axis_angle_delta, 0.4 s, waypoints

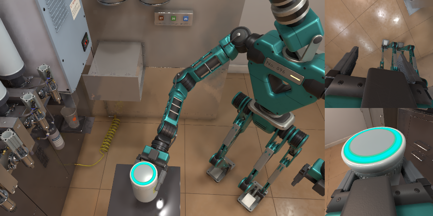R 706 -100 134, 87 38 -31, 40 -92 0, 91. L 394 314 264, 0 0 -100, 0 -100 0, 94. Camera 931 245 1009, -44 -49 -76, -74 67 0

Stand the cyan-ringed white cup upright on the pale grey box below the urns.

right position: -6.7 -12.9 3.5; rotation: 0.00 -0.02 -1.00 12.6; gripper: 7.5
left position: 0.0 0.0 0.0; rotation: 0.41 -0.91 -0.06 0.1
